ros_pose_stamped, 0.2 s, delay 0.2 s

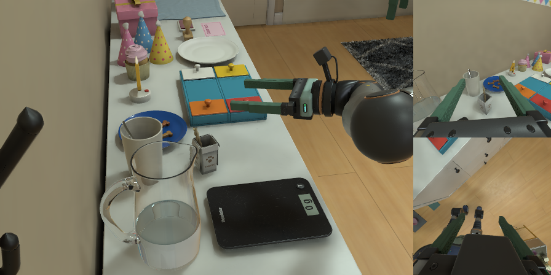R 388 -151 273, 0 0 -100, 0 -100 0, 80. L 526 299 208, 95 27 -14, 27 -96 0, 80. Camera 100 989 679, 49 -65 -58, -81 -59 -1
right_pose: {position: {x: 0.3881, y: -0.1509, z: 0.2727}, orientation: {x: -1.000, y: 0.000, z: 0.000, w: 0.000}}
right_gripper: {position: 0.0800}
left_pose: {position: {x: 0.5256, y: 0.2991, z: 0.2085}, orientation: {x: -0.748, y: -0.102, z: -0.650, w: 0.091}}
left_gripper: {position: 0.0798}

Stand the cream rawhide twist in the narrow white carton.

finished: true
